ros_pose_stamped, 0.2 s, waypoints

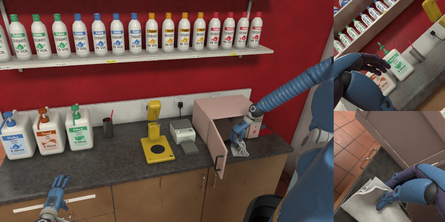R 346 -691 926, -12 -9 -99, 79 59 -15, 8, tips 15 32 144, 23 55 143, 6 54 143, -11 47 138. L 938 119 926, 42 -64 -65, -35 54 -76, 116, tips 15 27 139, 23 -111 142, 6 -111 142, -10 -112 137. Camera 176 569 1821, 42 -76 -50, -87 -49 3
right_pose: {position: {x: 0.3456, y: -0.6909, z: 0.9255}, orientation: {x: -0.447, y: -0.892, z: 0.065, w: 0.033}}
right_gripper: {position: 0.0077}
right_thumb: {thumb_x: 0.0155, thumb_y: 0.0315, thumb_z: 0.1439}
right_index: {index_x: 0.0233, index_y: 0.0545, index_z: 0.1433}
right_middle: {middle_x: 0.0062, middle_y: 0.0540, middle_z: 0.1426}
right_ring: {ring_x: -0.0109, ring_y: 0.0468, ring_z: 0.1378}
left_pose: {position: {x: 0.9381, y: 0.1192, z: 0.9260}, orientation: {x: -0.257, y: 0.870, z: -0.403, w: 0.120}}
left_gripper: {position: 0.1162}
left_thumb: {thumb_x: 0.0152, thumb_y: 0.0268, thumb_z: 0.1388}
left_index: {index_x: 0.0230, index_y: -0.1109, index_z: 0.1422}
left_middle: {middle_x: 0.0060, middle_y: -0.1109, middle_z: 0.1421}
left_ring: {ring_x: -0.0105, ring_y: -0.1116, ring_z: 0.1374}

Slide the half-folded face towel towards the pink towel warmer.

right_pose: {position: {x: 0.3492, y: -0.6876, z: 0.9196}, orientation: {x: -0.463, y: -0.881, z: 0.089, w: 0.050}}
right_gripper: {position: 0.0000}
right_thumb: {thumb_x: 0.0155, thumb_y: 0.0444, thumb_z: 0.1436}
right_index: {index_x: 0.0216, index_y: 0.0465, index_z: 0.1399}
right_middle: {middle_x: 0.0060, middle_y: 0.0488, middle_z: 0.1402}
right_ring: {ring_x: -0.0108, ring_y: 0.0469, ring_z: 0.1375}
left_pose: {position: {x: 0.9376, y: 0.1191, z: 0.9257}, orientation: {x: -0.257, y: 0.870, z: -0.403, w: 0.120}}
